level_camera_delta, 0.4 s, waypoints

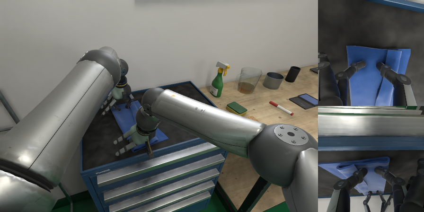R -77 548 478, -20 90 40, -91 -1 -42, 15, tips 0 -17 145, 23 102 129, 0 16 146, -23 98 133. L -185 548 705, -8 99 13, 90 1 44, 24, tips 0 21 144, 23 -101 131, 0 -20 146, -23 -103 129. Camera 1531, 0 61 79, 100 0 0

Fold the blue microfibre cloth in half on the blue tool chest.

R500502500501500501501t500499501i500501500m500499500r500505495 L499500500500500500476t500489497i500508506m500516495r500508506
